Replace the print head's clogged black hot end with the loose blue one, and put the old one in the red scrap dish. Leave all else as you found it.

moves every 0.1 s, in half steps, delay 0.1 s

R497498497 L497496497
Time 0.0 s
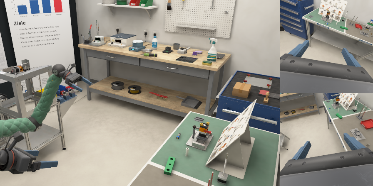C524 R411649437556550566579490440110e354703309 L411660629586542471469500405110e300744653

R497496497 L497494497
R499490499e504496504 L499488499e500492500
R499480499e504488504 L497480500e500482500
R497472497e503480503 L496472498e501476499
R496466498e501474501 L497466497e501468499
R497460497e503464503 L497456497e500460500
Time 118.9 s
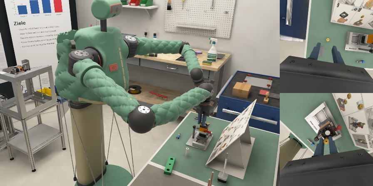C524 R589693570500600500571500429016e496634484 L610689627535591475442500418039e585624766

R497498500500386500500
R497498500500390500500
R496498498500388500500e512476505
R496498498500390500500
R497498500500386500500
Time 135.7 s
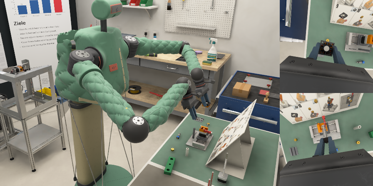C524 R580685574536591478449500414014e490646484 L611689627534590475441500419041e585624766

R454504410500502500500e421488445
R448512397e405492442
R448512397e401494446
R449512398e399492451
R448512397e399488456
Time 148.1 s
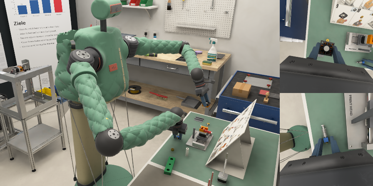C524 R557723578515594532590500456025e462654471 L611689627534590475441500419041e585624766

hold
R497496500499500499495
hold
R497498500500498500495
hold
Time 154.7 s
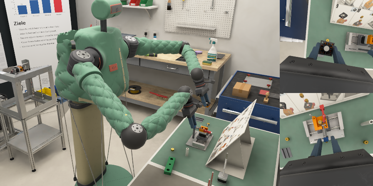C524 R580700577530594482449500414030e488657487 L611689627534590475441500419041e585624766

R482464486491464511500
R472482477483436517500
R462492470479416522500
R454496463479402524500
R454496463479398524500e472430460
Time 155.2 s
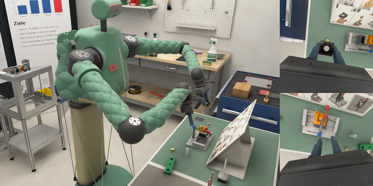C524 R574694572526595484500483401030e486645480 L611689627534590475441500419041e586624766

R457496464480398523500
R454496463480396523500
R455498465485398522500
R457498464486396520500
R457502464486394520500
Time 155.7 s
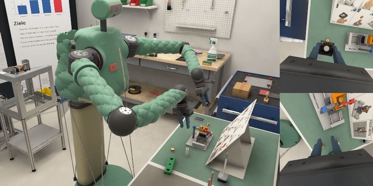C524 R563694562519598489583478449030e476628470 L611689627534590475441500419041e585624766

R459506467488396519500e476456482
R463512471489396518500 L494496487
R466518474491392516500 L486494467500498500500
R469526477492394515500 L479492438500496500500e539514430
R473532479495398515500 L472492415e549516405
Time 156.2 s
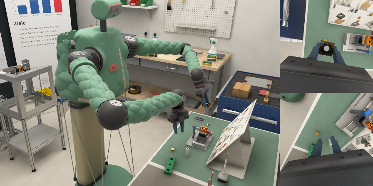C524 R553698554511599493590493544030e467617464 L609689622535590475442500419041e587626763

R476536482496398514503 L469490402501496499500
R478542485498398513500 L467490398501494499500
R480542486499398511500e504496502 L466488396500494500500
R479544489501398510500e504500502 L465488395500496500500
R481540490501408507500e505504503 L466488396499496499500
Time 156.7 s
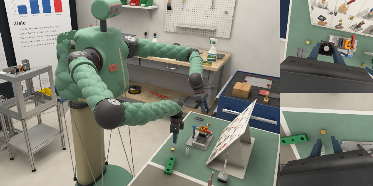C524 R548710549503600498517501598033e465615463 L602687596535591477446500416041e599631736

R485530492501428504500e504504502 L463488396499494499500
R490516495503454503500e504504502 L468492408
R495506497501480501500e504504502 L478496434500496500500
L485504460
L492518483
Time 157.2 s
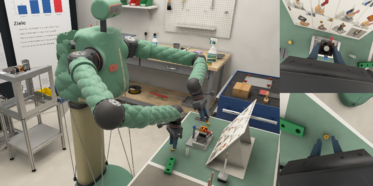C524 R545716547500600501471499596033e464614463 L595686572537591479449500414041e605635708

L496524498
L497514503
hold
R499498501
hold
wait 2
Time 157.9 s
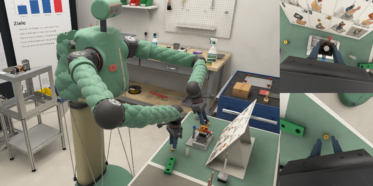C524 R545716548500600501471500596033e464614462 L594690571537591478449500414041e605637705

hold
L500496503
R500498506 L500496506
hold
hold
L499498501
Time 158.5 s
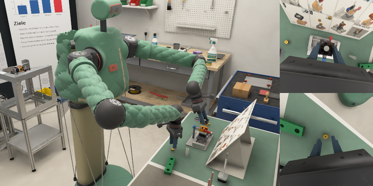C524 R546716548500600500471500596033e465614463 L595690571537591478449500414041e605637705

hold
R497500500
R499518499 L497500500
R499534499 L497504500
R497534500 L499506501
R497524503 L499506501
R499512501 L497504500
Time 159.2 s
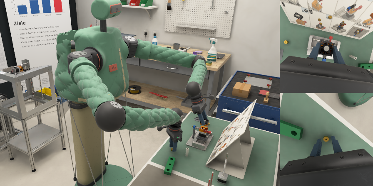C524 R546722548500600501471500596033e465618463 L595691571537591478449500414041e605638705

L497504500
hold
hold
R497496500500500500495
hold
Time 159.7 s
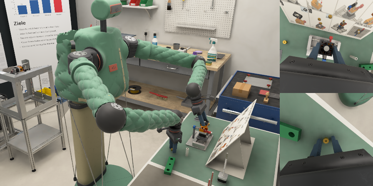C524 R546724548500600501471500596033e466619463 L595693571537590478449500414041e605639705

R499498501
R499498501500500500495
R499498501
R499498501500500500495
hold
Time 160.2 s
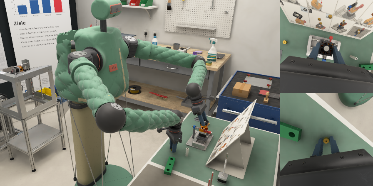C524 R546724548500600501471499596018e465619463 L595693571537590478449500414041e605639705

R499498501500500500495
hold
R499498501499500499495
R499498501499500499504
hold
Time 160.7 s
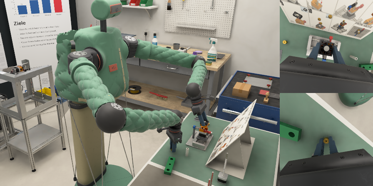C524 R546724548501600500471500596017e466619463 L595693571537590478449500414041e605639705

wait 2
R499476501 L499506501e500500494
R499456501 L499514501
R499448501 L499516501
R497456503 L499514501
R497472503 L499512501
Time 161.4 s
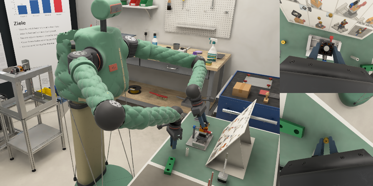C524 R546717548501600500471500596017e464615463 L595696571537591479449500414041e604639705

R499488501 L499508501
L499506501
L499504501
hold
L497500500
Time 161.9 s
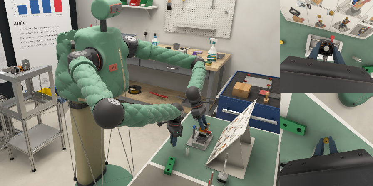C524 R546713548501600500471500596017e464614462 L595698571537591478449500414041e604641705

hold
hold
L499500501500500500521
hold
hold
hold
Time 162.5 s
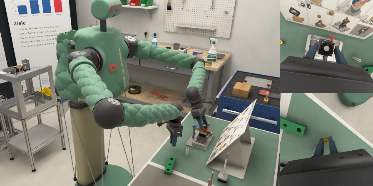C524 R546714548501600500471500596017e464614462 L595699571537591478449500414062e604641705

L499492501
L497472500
L499450501
L501444510498494504500
R499494501 L509454525497484508500
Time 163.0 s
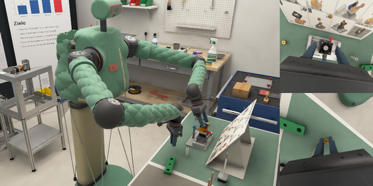C524 R546713548501600500471500596017e464614462 L595692571537591478450500414062e605639705

R507472507 L521474551492466515500e495496542
R518444514499498501500 L533492578489446523500e488506567
R527416524499496501500 L540500599487432528500e480516582
R536400532500494500500 L545504607488424529500e477514588
R553406541501494501500e557454527 L546512609490416531500e473514583
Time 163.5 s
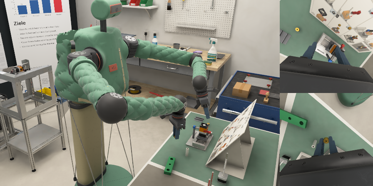C524 R550700551500600500469500595017e467608463 L603688589527595484493486401062e602638721

R571422552501494501500 L545526607492408534495e470518578
R583452560500494500500 L536552591495408531500e473524557
R591474563500494500500 L530576575500408527495e477532537
R599488554500496500500 L520588555504414523500e481542515
R598496541499496499500 L511588539506426519495e486542502
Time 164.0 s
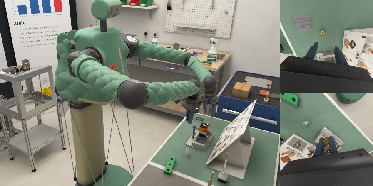C524 R572686566499600500464499593017e486599474 L613702614508600495573491432054e594643741

R580502520500496497500 L504564526505448512500
R558504505 L502540517504466507495
R529500496500498497500 L498516507503482503500
R507498496 L496502501501494501495
hold
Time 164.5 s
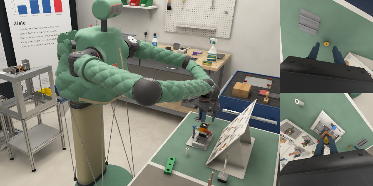C524 R589687570500600500461500592017e500601484 L615716619500600500593500463039e591649743

L497496500500500500495
L500498500
hold
hold
hold
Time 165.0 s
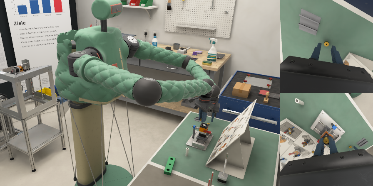C524 R589687570500600500461500592017e500601485 L615716620499600500593501463034e591649743

R495496497 L495496497
R495496497 L493496495
R495496497
hold
hold
hold
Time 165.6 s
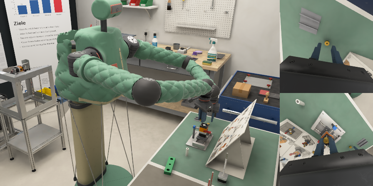C524 R588687570500600500461500592017e500601484 L615716619499600500593500463034e591649743

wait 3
R497506500500486500500
R499516501500472500500
R499520501500468500500
R499516501500474500500
R496512501500484500500
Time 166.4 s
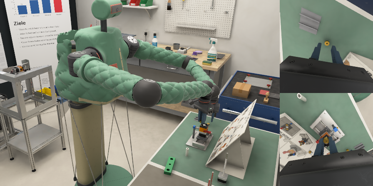C524 R589690570500600500447500585017e500603485 L615716619499600500593500463034e591649743

R496510501
R497506500
R497502500
R500500500
R500502500
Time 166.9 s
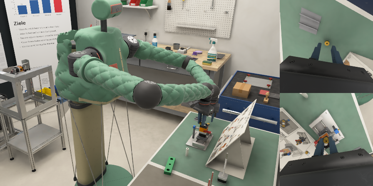C524 R589693570500600500442500581017e501604485 L615716619499600500593500463034e591649743

R497502500
R494502500
hold
hold
R496502498500544500500
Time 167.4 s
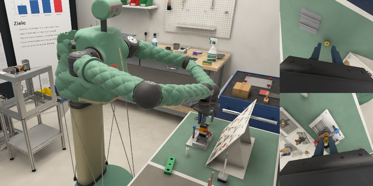C524 R589693570500600500442500581017e501605485 L615716619499600500593500463034e591649743

R496502498500590500500e507510505
R496502498500610500500
R496502498500612500500
R496500498500610500500e507512505
R496500498500614500500
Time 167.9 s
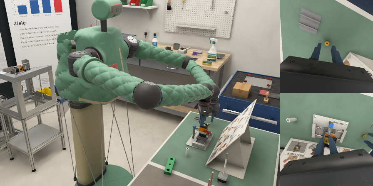C524 R589693570500600500520500598017e501605485 L615716619499600500593500463034e591650743

R494500500500616500500
R494500500500614500500
R496500501500614500500e509510508
R497500500500614500500
R497500500500612500500
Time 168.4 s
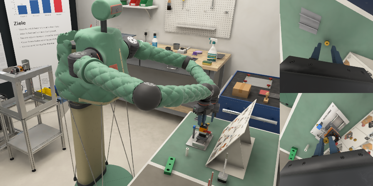C524 R589693570500600500595500531017e500606485 L615716619500600500593500463034e591650743

R497500500500612500500
R496500501500614500500
R496500501500614500500e505514506
R497500500500614500500
R497500500500614500500
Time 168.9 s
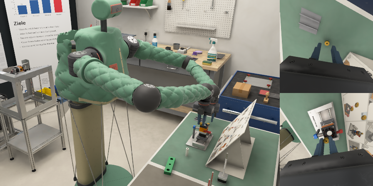C524 R589693570499600500575500433017e500608484 L615715619499600500593501463034e591649743

R497500500500610500500e507514505
R497500500500614500500
R497500500500614500500
R497500500500614500500
R497500500499612499500
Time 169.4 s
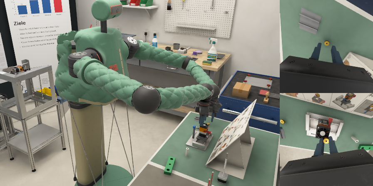C524 R589693570500600501480500402017e500610484 L615715619500600500593500463034e591650743

R497500500500610500500e505514506
R497500497500612500500
R497500497499614501500
R496500498499614501500e505518506
R496500498500612500500
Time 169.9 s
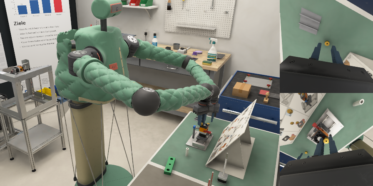C524 R589693570500600500405500467017e499612484 L615716619499600500593501463034e591649743

R496500498500610500500e504516504
R496500498500600500510
R496500498499564501500
hold
R497498500500504500500
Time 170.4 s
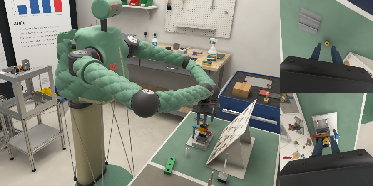C524 R589694570500600500411500545027e499614484 L615716619499600500593500463034e591649743

R497494500500492500500
R497496500500454500500 L497496500
R497496500500414500500e508496506
R497496500500392500500
R497496500500390500500
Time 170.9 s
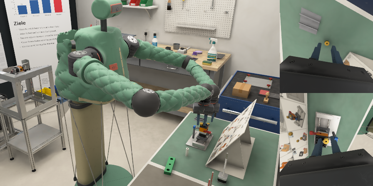C524 R589694570500600500400500504027e499613484 L615716619499600500593500463034e591649743

R496496498500388500500e509494508
R496498498500388500500
R497496500500390500500
R499496499501386499500
R499496499501388499500e507500507
